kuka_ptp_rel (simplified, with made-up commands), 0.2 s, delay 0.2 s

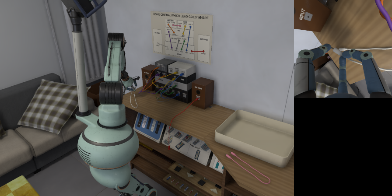R joints -45 47 95 100 -22 105, 480 414 75, 52 11 -85, -83 -18 -53, 24, tips 0 -44 148, 8 2 138, -7 3 138. Torso joints 277. Base. Camera -712 -991 923, 61 65 -45, 70 -71 -7

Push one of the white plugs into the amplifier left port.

GRIP(1.6)
SET_thumb({thumb_x 0.0, thumb_y 9.9, thumb_z -0.3})
